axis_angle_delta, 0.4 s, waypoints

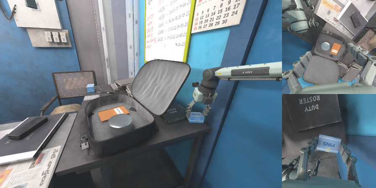R 723 -8 840, 24 10 -96, 37 -93 0, 69. L 352 430 1276, 0 0 -100, 0 100 0, 116. Camera 151 41 1162, 83 41 -38, 44 -90 0

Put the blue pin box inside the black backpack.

right position: -14.8 3.1 4.7; rotation: -0.01 0.01 1.00 27.3; gripper: 6.0
left position: 0.0 0.0 0.0; rotation: 0.41 -0.91 -0.02 0.1
